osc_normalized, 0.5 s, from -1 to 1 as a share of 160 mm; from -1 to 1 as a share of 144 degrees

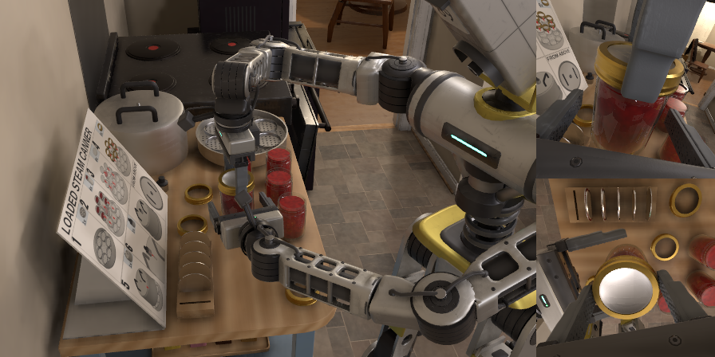R 392 -293 239, 0 0 -100, -26 -97 0, 70. L 390 -292 178, -27 -95 -17, -96 27 1, 94. Base. Camera 840 491 891, -45 -67 -59, -83 55 1

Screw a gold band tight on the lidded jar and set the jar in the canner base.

[-0.050, -0.078, 0.001, 0.000, 0.000, 0.000, -0.06, -0.066, 0.636, -0.003, -0.003, -0.004, 0.005, -0.71, 0.000, 0.000, 0.000]
